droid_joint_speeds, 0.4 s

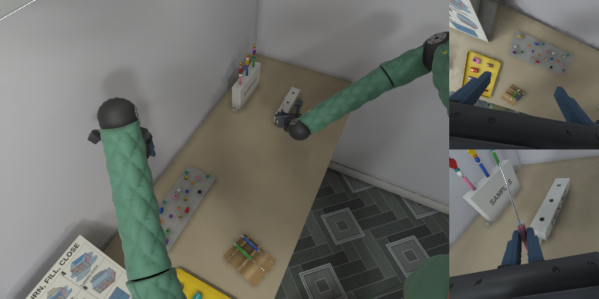R joints 56 85 -95 110 6 -74 -50, 599 -761 125, 45 -74 -50, -88 -45 -12, 11. L joints 71 0 -51 70 56 -116 55, 888 -150 421, 0 0 -100, 0 -100 0, 110. Torso joints 834. Base. Camera 501 207 1123, 22 -56 -80, -94 -33 -2

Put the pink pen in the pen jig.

[-0.13, 0.13, -0.06, -0.23, -0.76, 0.54, 0.04, 0.92, 0.00, 0.00, 0.00, 0.00, 0.00, 0.00, 0.00, 0.00, 0.000, 0.000, 0.000, 0.000]
